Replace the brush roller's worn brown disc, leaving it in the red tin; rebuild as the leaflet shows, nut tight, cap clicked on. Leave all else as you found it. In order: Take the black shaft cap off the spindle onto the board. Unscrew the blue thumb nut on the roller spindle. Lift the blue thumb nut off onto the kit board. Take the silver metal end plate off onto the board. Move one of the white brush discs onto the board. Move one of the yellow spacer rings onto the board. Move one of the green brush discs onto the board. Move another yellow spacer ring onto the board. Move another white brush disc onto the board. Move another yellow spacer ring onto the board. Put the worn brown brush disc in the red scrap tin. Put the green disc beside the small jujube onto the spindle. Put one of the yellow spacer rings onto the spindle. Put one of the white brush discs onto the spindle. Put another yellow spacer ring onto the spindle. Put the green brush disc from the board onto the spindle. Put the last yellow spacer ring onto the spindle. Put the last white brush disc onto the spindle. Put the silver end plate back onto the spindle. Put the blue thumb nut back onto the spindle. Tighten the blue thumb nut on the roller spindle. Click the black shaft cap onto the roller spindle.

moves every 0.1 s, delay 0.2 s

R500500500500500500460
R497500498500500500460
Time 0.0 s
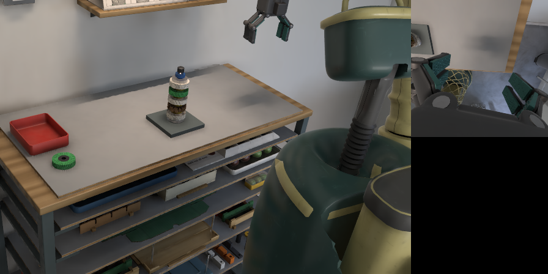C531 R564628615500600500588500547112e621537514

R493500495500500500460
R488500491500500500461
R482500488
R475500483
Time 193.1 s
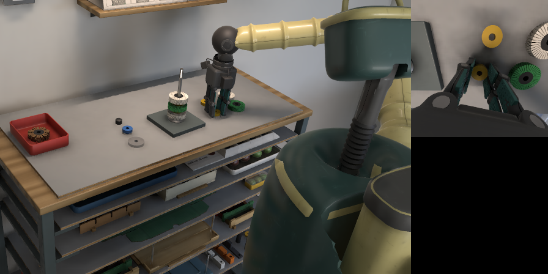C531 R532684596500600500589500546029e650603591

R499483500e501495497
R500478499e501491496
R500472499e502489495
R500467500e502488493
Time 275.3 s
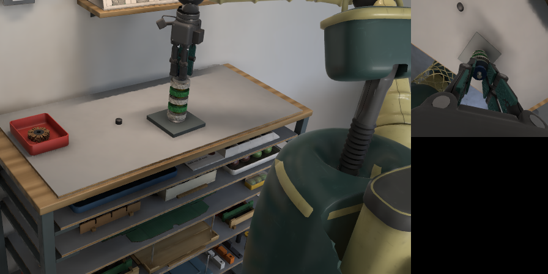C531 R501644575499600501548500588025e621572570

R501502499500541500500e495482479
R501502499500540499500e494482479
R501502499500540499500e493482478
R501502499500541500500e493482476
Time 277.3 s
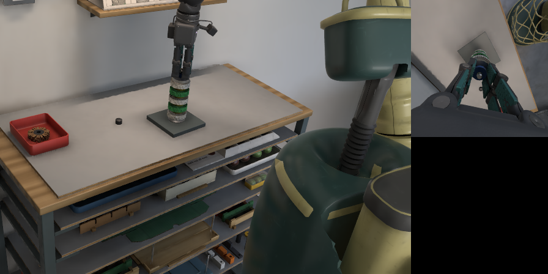C531 R502644575500600500489500401025e600543520

R500500499500500499521
hold
hold
R500500499
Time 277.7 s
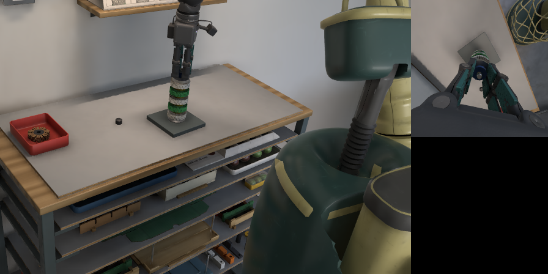C531 R502644575500600500488500401031e599543519

R500500500500498500500
R500500500500492500500
R500500500500484500500
R500500500500474500500e514505523
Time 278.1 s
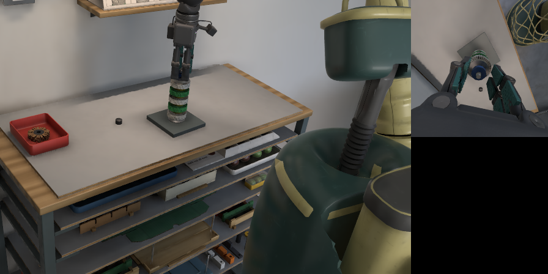C531 R502644574500600500494500400046e600543520

R500500500500466500500
R500500501499460500500
R500500500499455500500e518513536
R500500499500452500500e519516538
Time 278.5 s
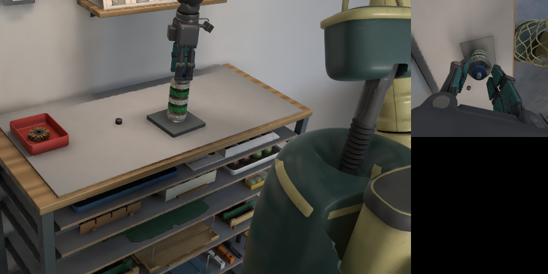C531 R502644575500600500533500406046e604545528

R500500500500452500500e517517536
R500500500500452500500e514518534
R499500500499452500500e512519533
R500501500499452500500e510520532
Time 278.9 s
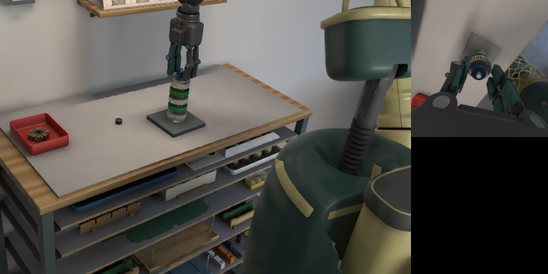C531 R502644575500600501587500451046e612551543

R500501500500452500500e510521531
R500501499500452500500e508522529
R500501499500452499500e506522527
R500500499500452500500e505522525
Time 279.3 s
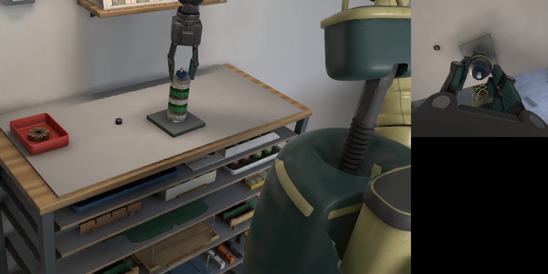C531 R502644575500600500595500530046e619562559

R500500500500452500500e505522524
R500500500500452500500e503523522
R500500500500452500500e502523521
R500501499500452500500e501522520
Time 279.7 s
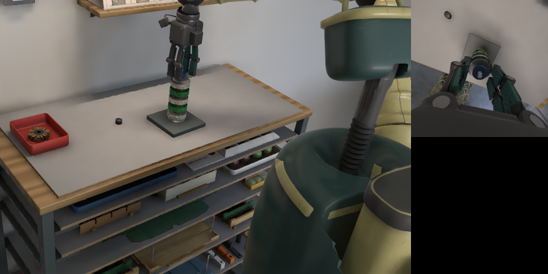C531 R502644575500600501552500586046e621572570

R500500499500453500500e500521519
R500500500500453499500e499522517
R499500500500452499500e499522516
R499500500500451500500e499521515
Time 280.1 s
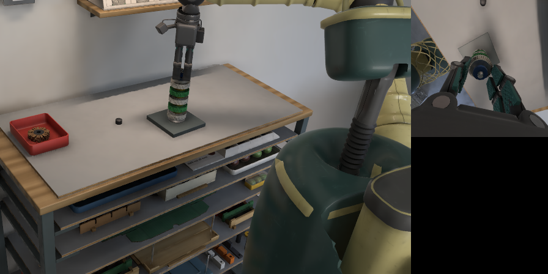C531 R502644575500600501491499600046e622579576

R500500499500452500500e499520514
R500500499500452500500e498520513
R499500500500452500500e497519512
R499500500500453499500e497519511
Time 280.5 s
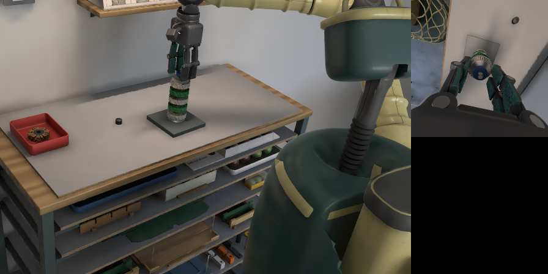C531 R502644574500600501427499568046e622588583

R500501499500452499500e496519511
R500501499500452500500e497519510
R500500500500452500500e497518510
R500500500500452500500e496518509
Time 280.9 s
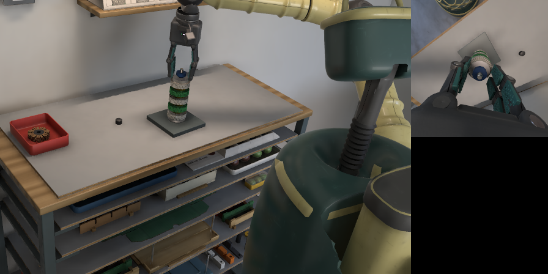C531 R502644575500600501400500503046e621597588

R500500500500452500500e496517508
R500501500500452499500e496518507
R500500500500452499500e495517507
R499500500500457500500e496514506
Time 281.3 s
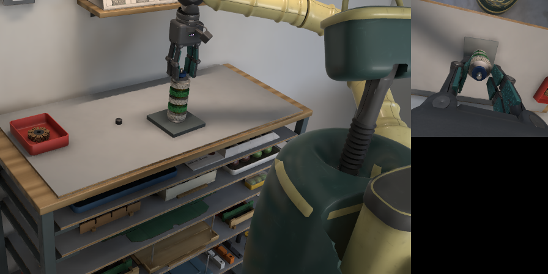C531 R502644575500600500430500429046e619606593

R500500500500463500500e497512505
R500500499500471500500e497510503
R500501499500479500500e497507502
R500500500500489500500
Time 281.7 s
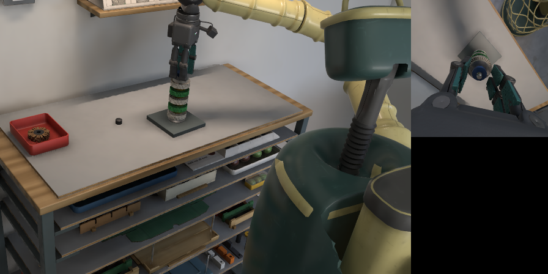C531 R502644575500600500474500403046e618611594

R500499500500496500500
hold
R499500499500500500460
R500500499500500500460
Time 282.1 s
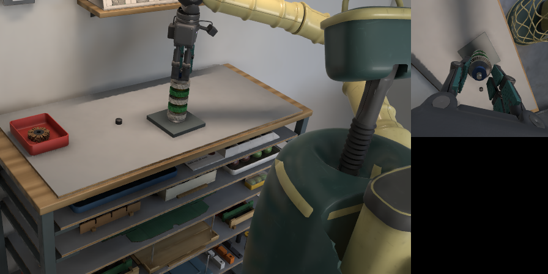C531 R502644575500600500489500401046e618613595

R500500500500500500460
R500500500500501500474
hold
hold
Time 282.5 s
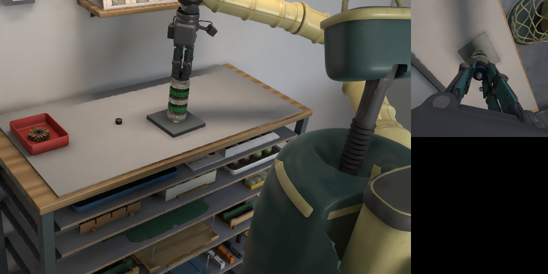C531 R502644575500600500489500401024e617613595

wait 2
R500501499500507499500
R500501499500517499500
R500501499500528500500e502493498
R500501499500537500500e503491497
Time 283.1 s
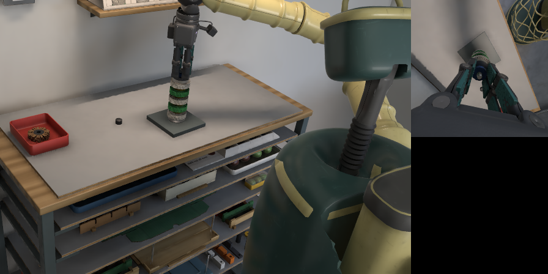C531 R502645575500600500484500401024e617612595

R500501499500542500500e503487495
R500501499500543500500e503486494
R500501499500543500500e503486494
R500501499500542500500e504485493
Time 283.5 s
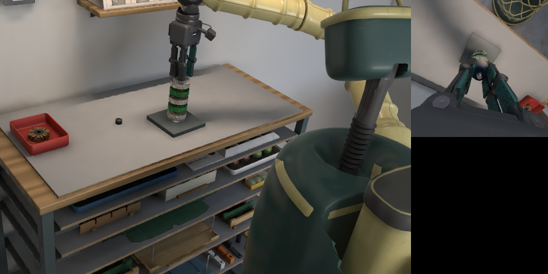C531 R502645575500600500432500427024e619606592

R500501500500542500500e504485493
R500501500500542500500e504485493
R500501500500543500500e504485492
R500501500500543500500e504484492
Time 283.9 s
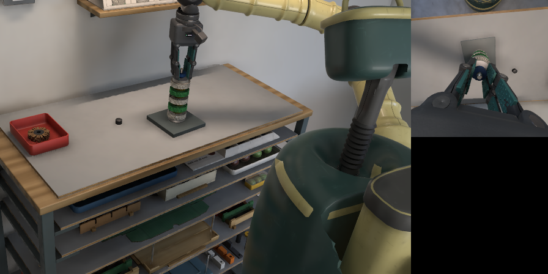C531 R501645575500600500404500473024e620601590

R500501500500542500500e503484491
R500501500500542500500e503483491
R500501500500542500500e503484490
R501501499500542500500e503483489
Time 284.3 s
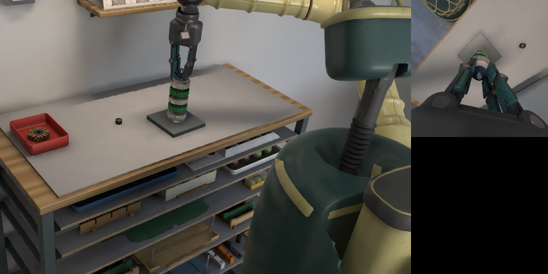C531 R501645575500600500407500536024e621594586

R501501499500542500500e502483488
R500501499500542500500e501482488
R500501499500542500500e501482487
R501501499500540500500e500483487
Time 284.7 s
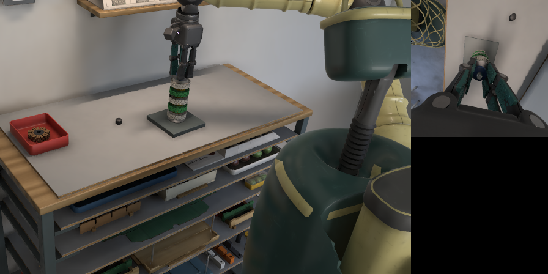C531 R501645575500600500447500585024e622587582

R501501499500532500500e500486489
R501501499500525500500e499489491
R500501499500528499500e498488490
R500501499500535499500e498484487
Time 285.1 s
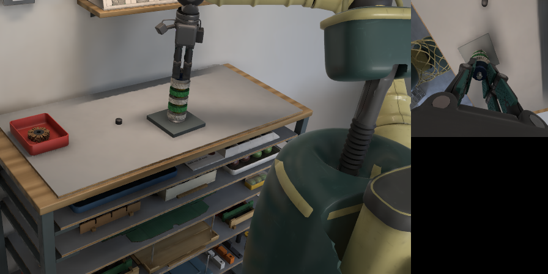C531 R501645575500600500501500600024e622580576

R500501499500539500500e498482484
R500501499500540500500e498482483
R500501499500539499500e497482482
R500501499500539499500e496482481
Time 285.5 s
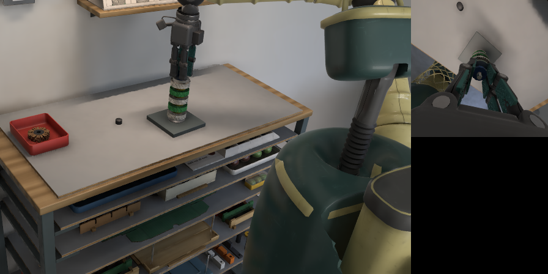C531 R501645575500600500555500583024e621571569

R500501499500540499500e496482480
R500501499500540499500e495482479
R500501499500540499500e494482478
R501501499500539499500e493482476
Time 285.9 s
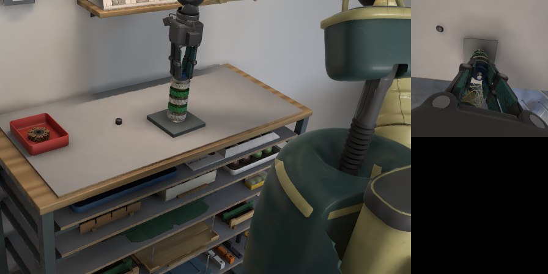C531 R501645575500600500589500545024e619566563

R501501499500539499500e492482475
R501501499500540499500e491483475
R501501499500540499500e490483474
R501501499500539499500e489484472
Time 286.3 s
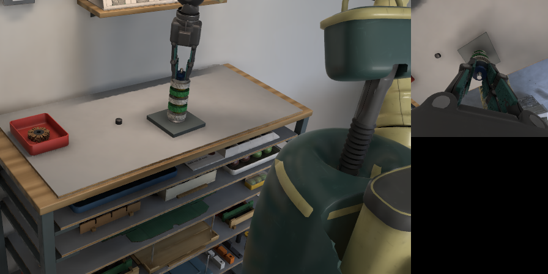C531 R502645575500600500599500487024e616558553

R501501499500539499500e488485471
R501501499501540499500e487486470
R500501499500540499500e485486470
R500501499500540499500e484487469
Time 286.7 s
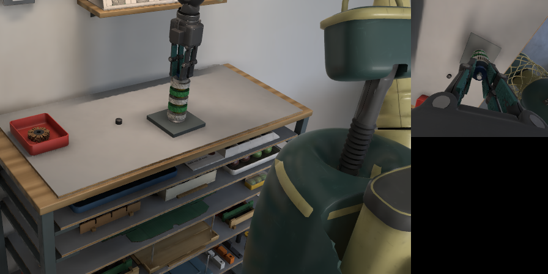C531 R502645575499600500574500433024e612551542

R500501499500540499500e483489468
R500501499500538499500e483491469
R500501499500530499500e485493475
R500501499500521499500e489495482
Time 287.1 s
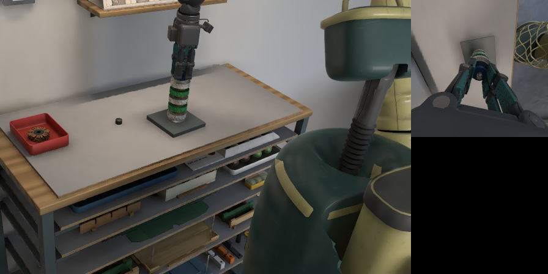C531 R502645575499600500523500403024e605546529

R500501499500512499500e493498490
hold
hold
hold
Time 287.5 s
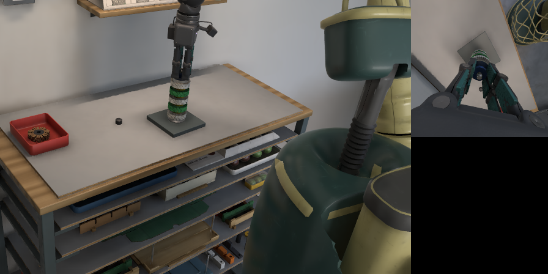C531 R502645575499600500488500401024e601544522

R500500499
R500500499500499499522
hold
hold
hold
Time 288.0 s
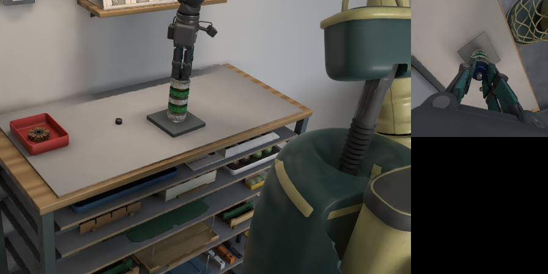C531 R502645575500600500488500401029e600544522

R500499500500498500500
R500499500500492500500
R500500500500484500500
R500501500500474500500e512505521
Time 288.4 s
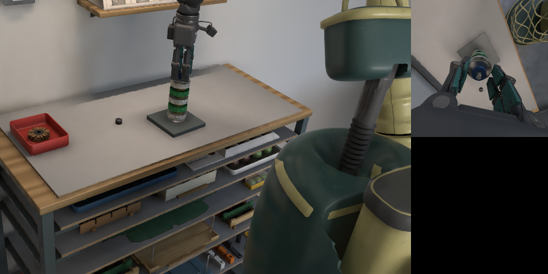C531 R502645575500600500491500400046e601544522

R500501500500466500500e516508528
R500500500500460500500e517511532
R500500500500455500500e517514535
R500499500500452500500e516516536
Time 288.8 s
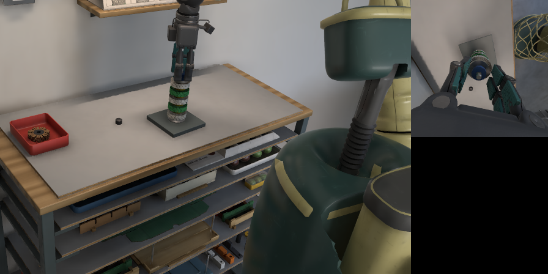C531 R502645575500600500526500403046e605546530

R500500500500452500500e515517535
R500500500499452500500e513519534
R500500500499452500500e511520533
R500501500500452500500e510521531
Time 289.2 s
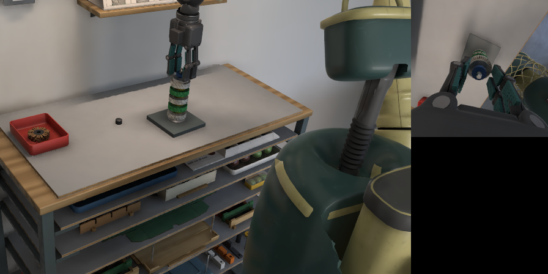C531 R502645575500600501582500443046e613552544

R500501500500452500500e508521529
R500500499500452500500e507522528
R500499500500452500500e506522527
R500500500500452500500e504522525
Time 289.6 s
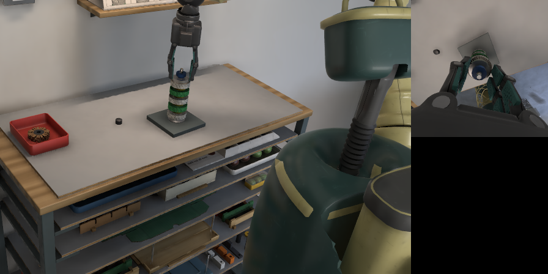C531 R502645575500600500599500512046e618561558

R499500499500453500500e503522523
R499500499500452500500e502523522
R500500500500452499500e502522520
R500501500500452499500e501522519
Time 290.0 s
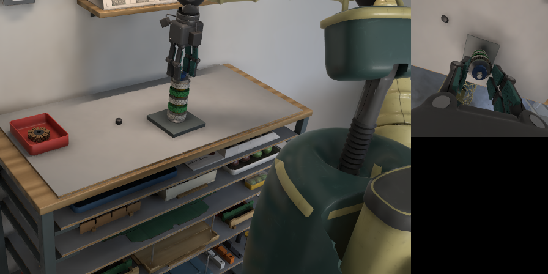C531 R502645575500600500566500575046e621571568

R500501499500452500500e501522518
R500500500500452500500e501521517
R500500500500452500500e500521516
R500500500500452500500e499521515
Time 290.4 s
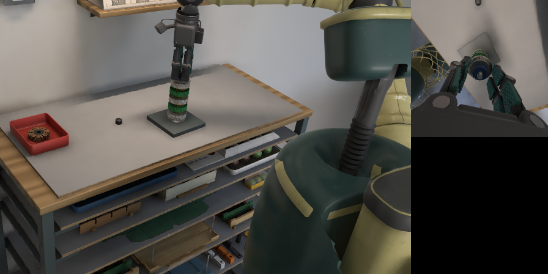C531 R502645575500600500491499600046e622582579

R500500500500452499500e498520514
R500500500500453499500e498519513
R499501499500452500500e498520512
R500501499500452500500e498520511
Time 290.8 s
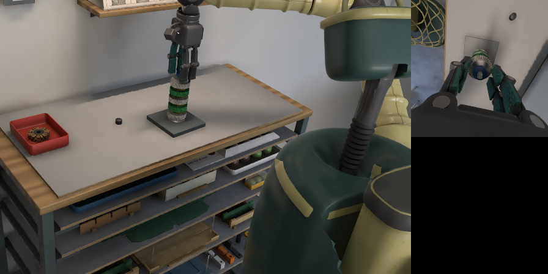C531 R502644575500600501427500568046e621591585

R500500500500452500500e497519510
R500500500500452500500e496518510
R500500500500452499500e496518509
R500500500500452500500e496517508
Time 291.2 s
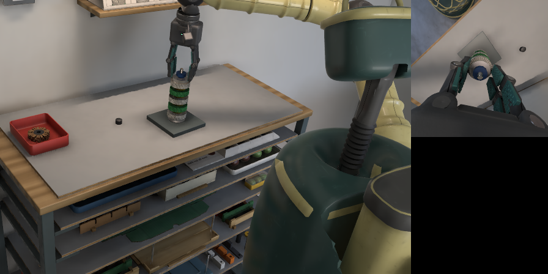C531 R502645575500600501401500512046e621598588

R500500499500452500500e496517508
R500500499500451500500e495517507
R500500499500453499500e495516506
R499500500500457500500e495514505
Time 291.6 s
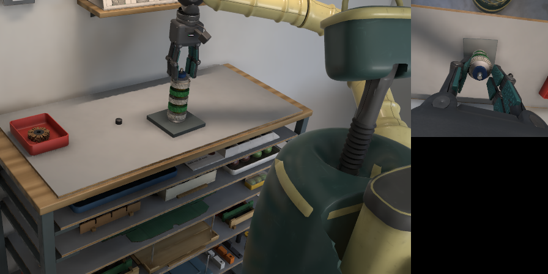C531 R502645575500600500418500443046e620605592

R500500500500463500500e496512505
R500500499500471500500e497510504
R500500500500479500500e497507502
R500500500500488499500
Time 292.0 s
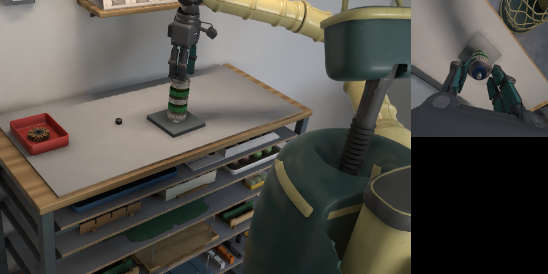C531 R502645575500600500469500405046e618612595

hold
R500500499500500500500
R500500499500500500460
R500500500500500500460
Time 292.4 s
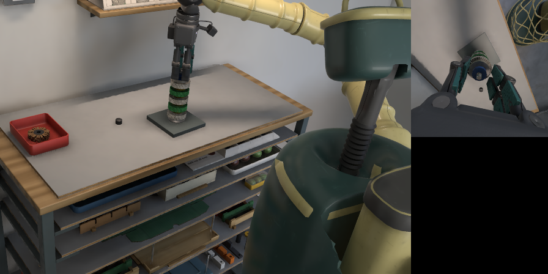C531 R502645575500600500489500401046e617613595

R499500500500500500460
R500500499500500500474
hold
hold
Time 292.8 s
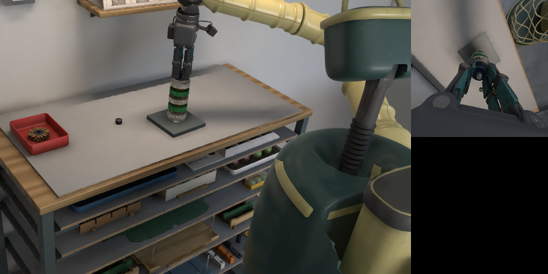C531 R502645575500600500489500401025e617613595

R500501499500508500500
R500502499500518500500
R500502499500529500500e502493498
R499502499500537500500e503491497
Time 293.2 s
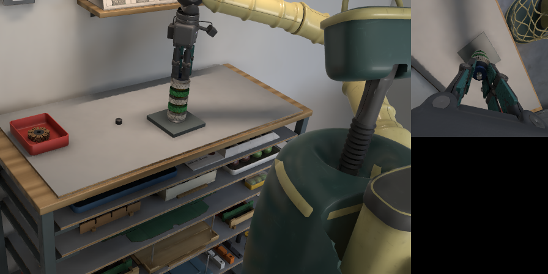C531 R502645575500600500481500402025e617613595

R500502499500542500500e503488495
R500502499500543500500e504487495
R500502499500543500500e504486494
R500502499500543500500e504486494
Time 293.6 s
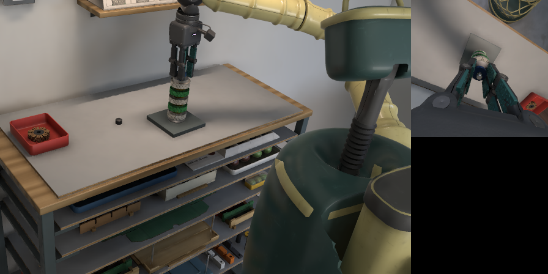C531 R502645575500600500427500432025e619607593

R500502499500543500500e504485493
R500502499500542500500e504485493
R500502499500543500500e503485493
R500502499500543500500e503485492
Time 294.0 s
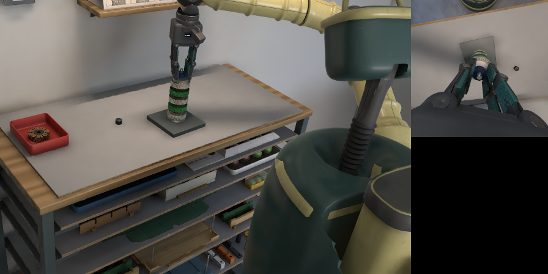C531 R502645575500600500402500481025e620602591

R500502499500543500500e503484491
R500502500500543500500e503484491
R500501500500542500500e503483490
R501501499500542500500e502483489
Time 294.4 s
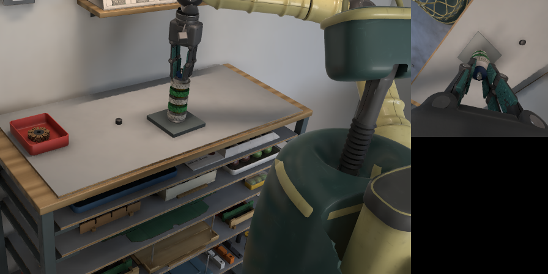C531 R501645575500600500414500550025e621593586

R501501499500543500500e502483489
R501501499500543500500e501482488
R501501499500542500500e500482488
R501502499500540499500e500483487
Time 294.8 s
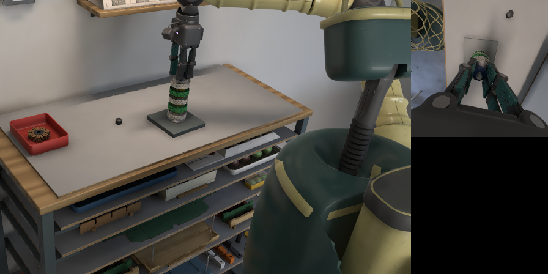C531 R501645575500600500453500588025e622588582

R501502499500533499500e500486489
R501502499500526499500e499489492
R501502499500527499500e499488490
R501502499500533499500e499485487
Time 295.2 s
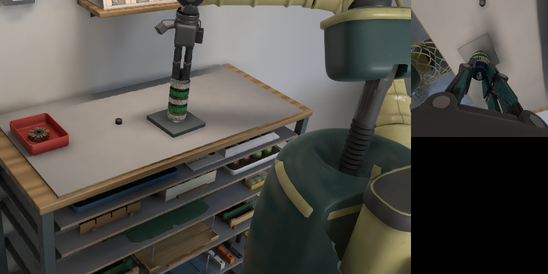C531 R501645575500600500505500600025e622581577

R501502499500537500500e498484486
R501502499500537500500e498483485
R501502499500537499500e497483484
R500502499500537499500e496484483
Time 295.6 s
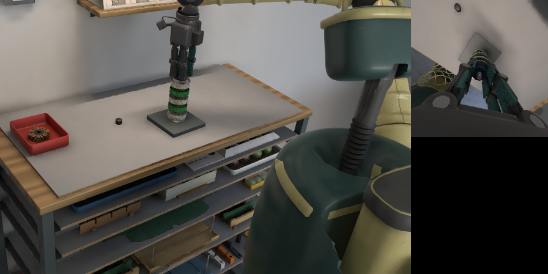C531 R501645575499600500552500585024e621575572

R500502499500537499500e496483482
R500502499500538500500e496483481
R500502499500538500500e495483480
R500502499500537500500e494483479
